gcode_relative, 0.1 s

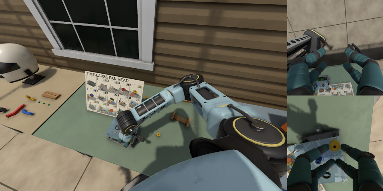R 345 -64 86, 10 6 -99, -55 84 0, 21, tips 19 -19 131, 19 18 131, -19 7 127, -19 -7 127. L 236 473 371, 0 0 -100, 82 57 0, 40, tips 19 28 131, 19 -28 131, -19 -28 131, -19 27 131. Base. Head -30 48. Camera 121 -37 676, 58 -34 -74, -50 -87 0

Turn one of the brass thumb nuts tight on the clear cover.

T1 G91 G1 X-3.1 Y2.0 Z0.3 A0.2 B0.2 C11.6 S27.1
T2 G91 G1 X0.0 Y0.0 Z0.0 A0.0 B0.0 C0.0 S40.4
